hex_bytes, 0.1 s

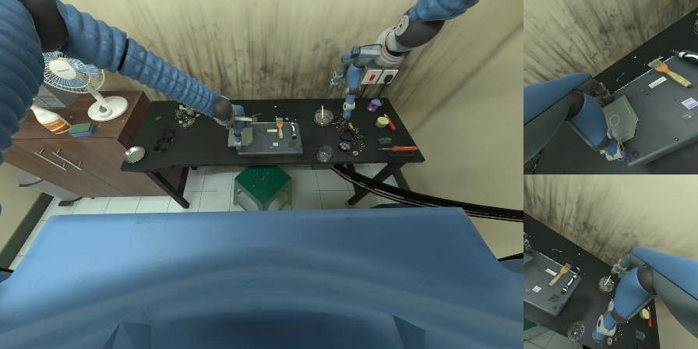R 314 437 616, 0 100 0, -2 0 100, 154, tips 26 -17 196, 37 167 199, 7 168 200, -22 168 194. L -120 681 658, 0 100 2, 2 2 -100, 140, tips 27 8 198, 42 -158 200, 12 -159 200, -18 -64 106. Camera 1487, 0 86 51, 100 0 0

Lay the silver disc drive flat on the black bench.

8008008008008008000008008008008008008008008008008008008007DA7FC7FE800800800171800800800800800800800800800800800800
